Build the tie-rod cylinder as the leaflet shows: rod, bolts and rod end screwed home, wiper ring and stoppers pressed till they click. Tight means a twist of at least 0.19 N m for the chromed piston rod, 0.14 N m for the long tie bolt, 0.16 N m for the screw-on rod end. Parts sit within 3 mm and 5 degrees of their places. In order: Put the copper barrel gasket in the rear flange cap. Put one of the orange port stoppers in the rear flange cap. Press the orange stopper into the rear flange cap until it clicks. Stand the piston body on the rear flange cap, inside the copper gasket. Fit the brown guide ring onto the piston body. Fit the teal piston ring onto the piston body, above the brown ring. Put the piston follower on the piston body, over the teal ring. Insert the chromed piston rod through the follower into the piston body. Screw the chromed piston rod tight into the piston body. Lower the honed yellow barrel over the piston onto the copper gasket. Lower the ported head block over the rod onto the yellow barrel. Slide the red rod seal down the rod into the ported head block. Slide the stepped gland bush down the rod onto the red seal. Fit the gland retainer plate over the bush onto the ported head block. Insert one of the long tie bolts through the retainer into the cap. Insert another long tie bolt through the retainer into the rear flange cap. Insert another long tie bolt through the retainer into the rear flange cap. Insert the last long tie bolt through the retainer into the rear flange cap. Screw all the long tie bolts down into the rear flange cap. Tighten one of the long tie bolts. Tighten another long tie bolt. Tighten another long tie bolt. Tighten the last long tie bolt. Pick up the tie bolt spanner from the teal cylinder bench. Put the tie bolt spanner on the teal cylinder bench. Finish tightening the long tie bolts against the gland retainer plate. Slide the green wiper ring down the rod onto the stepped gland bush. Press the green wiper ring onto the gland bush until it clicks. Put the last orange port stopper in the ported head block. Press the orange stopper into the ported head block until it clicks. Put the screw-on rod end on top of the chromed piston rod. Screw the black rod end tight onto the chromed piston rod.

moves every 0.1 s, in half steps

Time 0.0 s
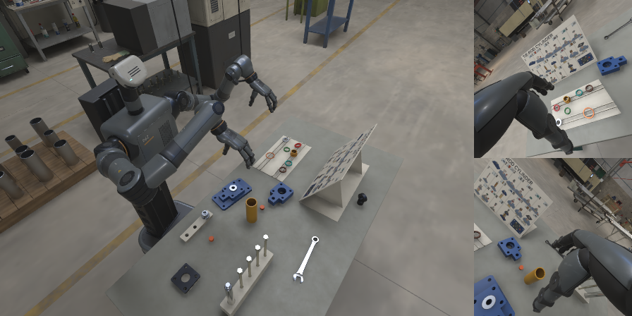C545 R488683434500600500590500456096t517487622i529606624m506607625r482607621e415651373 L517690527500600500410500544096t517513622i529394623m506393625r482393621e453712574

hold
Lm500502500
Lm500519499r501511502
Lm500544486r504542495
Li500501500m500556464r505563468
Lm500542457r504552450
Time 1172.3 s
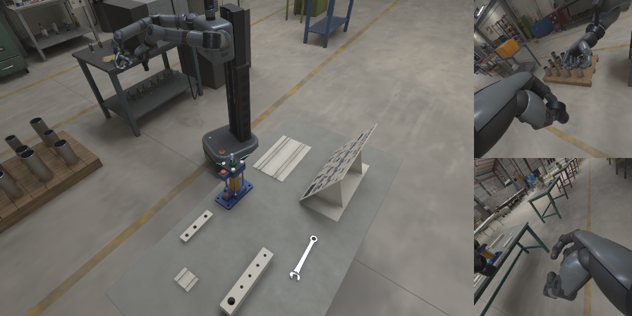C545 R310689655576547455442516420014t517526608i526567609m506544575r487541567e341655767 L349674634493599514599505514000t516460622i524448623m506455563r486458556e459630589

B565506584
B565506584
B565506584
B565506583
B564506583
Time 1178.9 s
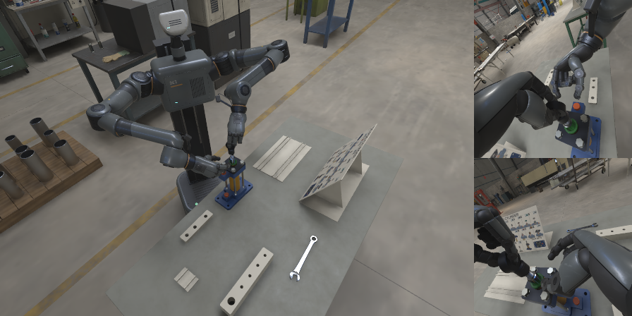C545 R471698440551554567572515432024t517518623i526572625m506544575r487540566e351653467 L480687455484599495501505600000t516460622i524448623m506455563r486458556e539635558

Rr500500501 L500506500
L500506500
L500504500
L500502500
hold
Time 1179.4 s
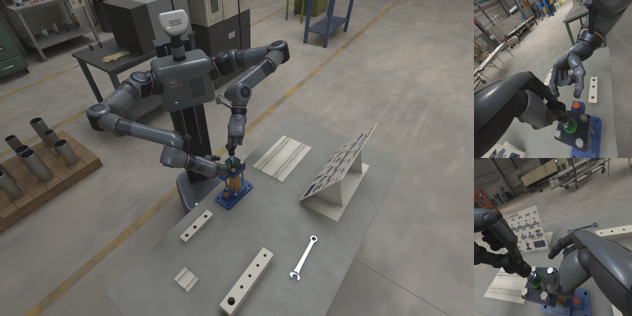C545 R471698440551554567572515432025t517518623i526575625m506544575r487540567e351653467 L480688455484599495501505600000t516460622i524448623m506455563r486458556e539636558

hold
L500498502
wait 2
L500498502
L500500502t504485495
hold
L500502502
L500502502
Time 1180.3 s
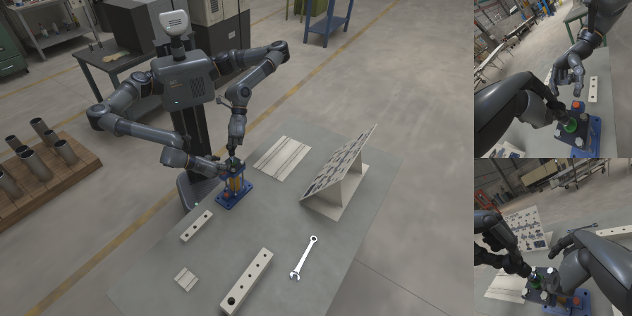C545 R471698440551554567572515432025t517518623i526575625m506544575r487540567e351653467 L480689455484599495501505600000t516459622i524448623m506455563r486458556e539636558

L500504500
L500504500
L500504500
L500504500
L498504500
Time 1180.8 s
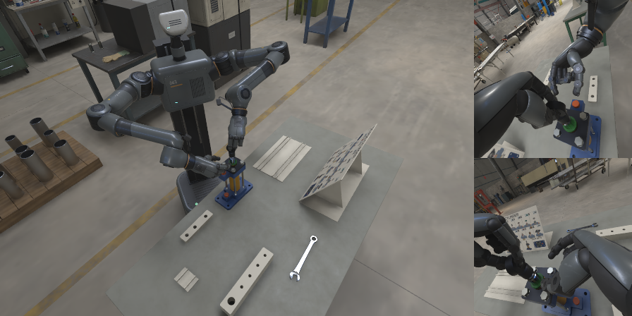C545 R471698440551554567572515432025t517518623i526575625m506544575r487540567e351653467 L481691455484599495501505600000t516459622i524448623m506455563r486458556e539637558

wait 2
L500498502
hold
R503502504
R506508511 L500500500
R512514520 L500502500
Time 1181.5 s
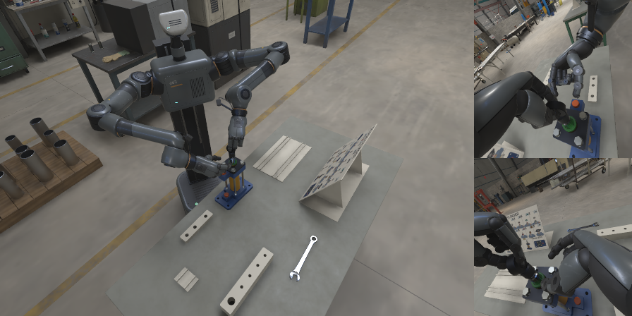C545 R472699442552554567572515432025t517518623i526575625m506544575r487540567e351653467 L481691455484599495501505600000t516459622i524448623m506455563r486458556e539637558

R519520527
R523524532 L500502500
R523526534
R522526530
R519520525
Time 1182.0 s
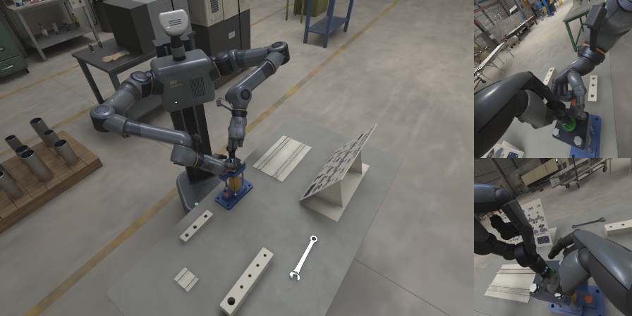C545 R477705449551554567572515432025t517518623i526575625m506544575r487540567e354654466 L481691455484599495501505600000t516459622i524448623m506455563r486458556e539637558

R514514520
R509510513
R503506507
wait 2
R500500500t500502500i500499500 L498502500t503488495i499512495
Rt500505500i500496500 Lt501495498i499505498
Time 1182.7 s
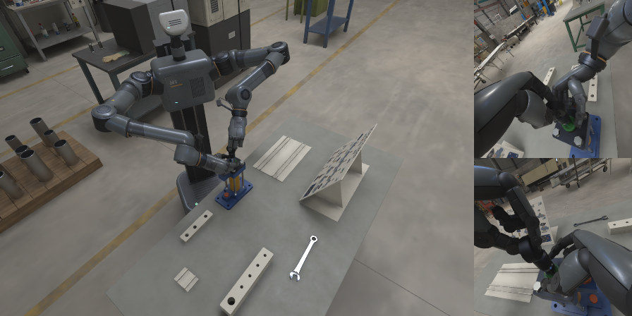C545 R479708452552554567572515432025t517518623i526574625m506544575r487540567e356654466 L481691455484599495501505600000t516459622i524448623m506455563r486458556e539637558

Rt500505500 Lt500501500i500499500
Rt500504500i500496500 Lt500501500
Rt500504500i500496500 Lt500502500i500498500
Ri500496500 L500500502t500503500i500497500
Rt500504500i500496500 Lt501506501i501494501m500500501r500500501
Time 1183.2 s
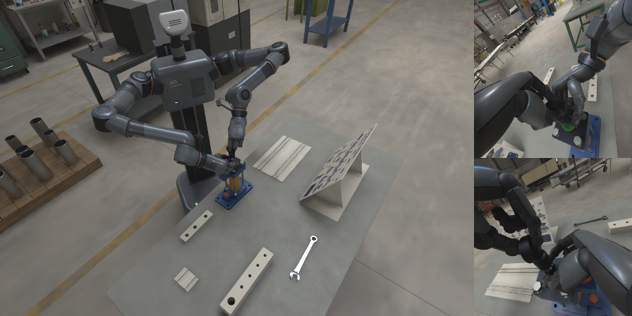C545 R479708452552554567572515432015t517525623i525568625m506544575r487540567e356654466 L480692455484599495501505600000t515461622i524446623m506455563r486458556e540638558

Rt500504500i500496500 L500500500t501515501i501485501m500501505r500501505
Rt500501500i500496500 Lt501519501i502480501m500500506
Rt500499500i500496500 Lt501520501i502479501m500500506r500501505
Ri500495500 Lt501519500i502481501m500500506r500501505
Rt501510498i500492498m500500499r500500499 Lt500519500i502483501m500501505r500501505
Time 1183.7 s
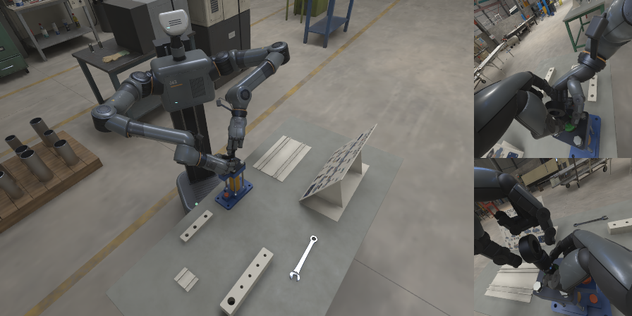C545 R479708452552554567572515432012t517525624i525564625m506544575r487540567e356654466 L480692455484599495501505600026t517482624i526423624m506455570r487459562e540638558

Rt502523494i499483493m500500497r500500497 Lt500514500m500501504
Rt504533488i498474487 Lr500500502
Rt504531488i498474487m500500497r500500497 Lm500500501
Rt505531488i498472486m500500497r500500497
R500500498498500500500m500500497r500500497
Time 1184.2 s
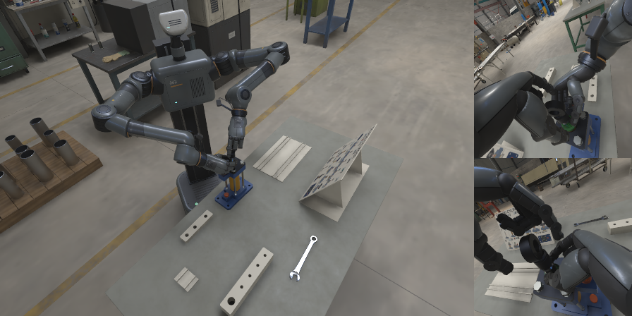C545 R479708452551554567572515432008t516529623i525562624m506544571r487540563e356654466 L480692455484599495501505600050t517499624i528409625m506456575r487460566e540638558

Rm500500497r500500497
hold
Rm500500497r500500497 L500498502502502498500
L501498504501504496500
L501496506501506494500
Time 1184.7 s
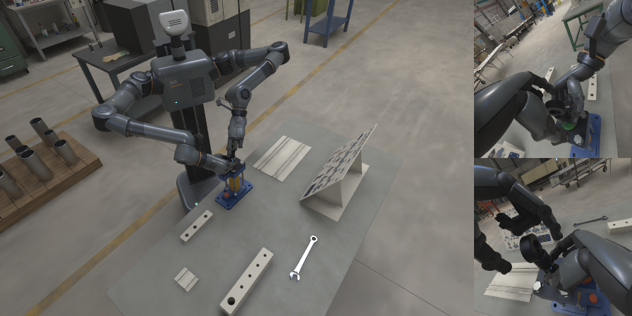C545 R479708452551554566572515432008t516529623i525562624m506544566r487540559e356653466 L481691456486599496502504600050t517499624i528409625m506456575r487459566e539637558

Rm500500497r500501498 L502496508501508494500
L500494510502510491500
L500492512502512489500e496484503
Rm500501499r500501499 L501492514502514487500
L501494514502514487500
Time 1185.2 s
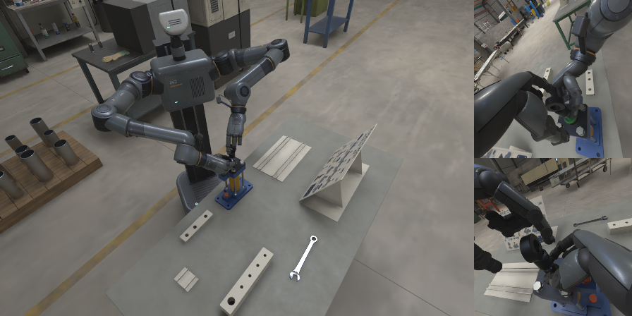C545 R479708452551555566572515432008t516529623i525562624m506544563r487542557e356653466 L481690459494600498513502599050t517499624i528409625m506456575r487459566e539634559

L500496510502510491500
L502496508503508493500
L501498504501506496500
hold
hold
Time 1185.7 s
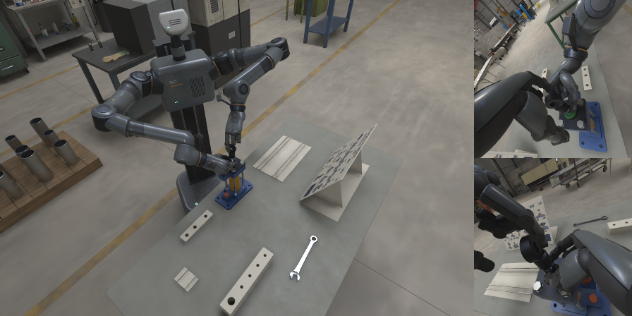C545 R479708452551555566572515432008t516529623i525562624m506545563r487542556e356653466 L482689461500600500520500598050t517499624i528409625m506456575r487459566e539633560

hold
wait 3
L490500512
L483500526
L490500533
L503502536
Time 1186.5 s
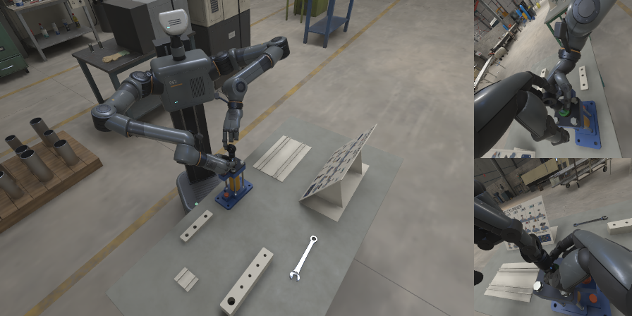C545 R479708452551554566572515432008t516529623i525562624m506545563r487542556e356653466 L479689467500600500520500598051t517499624i528406625m506456575r487459566e540633562

L518502531
L529502523
L536502509i500503500
L538502497
L535502481
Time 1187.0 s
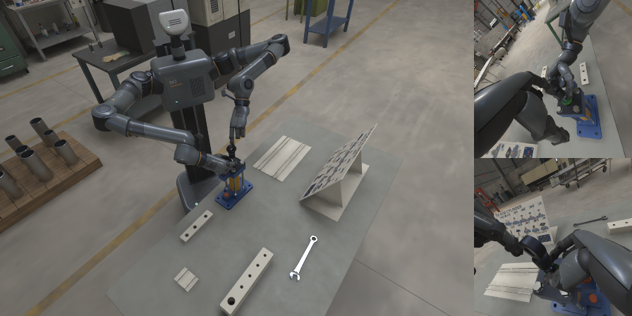C545 R479708452551555566572515432008t516529623i525562624m506545563r487542556e356653466 L487689470500600499520501598049t517499624i528410625m506456575r487459566e541633571

L526502468
L511502461
L496504460i500498500e491496463
L481504467
L469504476
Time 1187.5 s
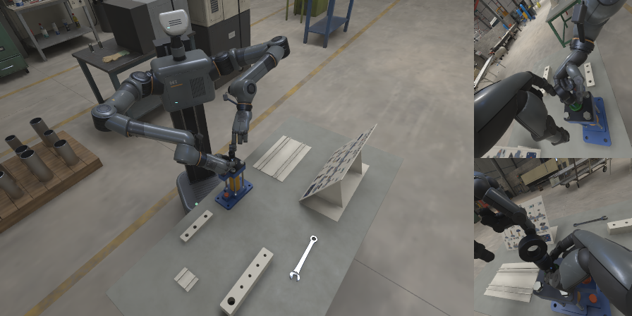C545 R479708452551555566572515432008t515529623i525562624m506545563r487542556e356653466 L488689462499600500519500598048t517499624i527411625m506456575r487459566e540633564

Rt507530488r500501500 L461502487
L462500501
L465500517
L473500528
L486500535
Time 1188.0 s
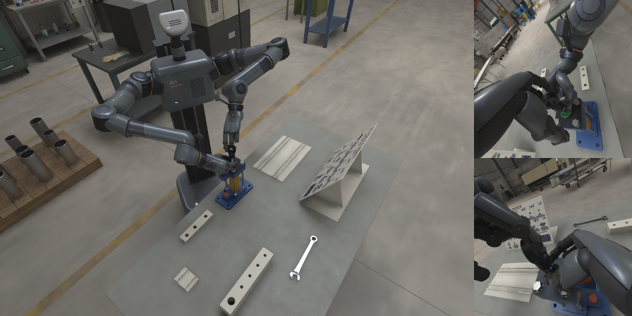C545 R479708452551554566572515432008t516528623i525562624m506545563r486543556e356653466 L479690465500600500519500598051t517499624i528406625m506456575r487459566e539633561

L503500538
L518500531
L529500523i500504500
L536500509i500503500
L538500497
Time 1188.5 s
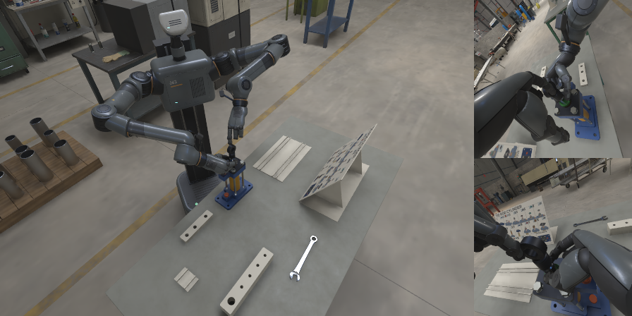C545 R479708452551555566572515432008t516529623i525562624m506545563r486543556e356653466 L485690471500600500520501598050t517499624i528409625m506456575r487459566e541634570

L535500481
L527502470
L513504463
L499504462i500498500e493498465
L481504465e490494459
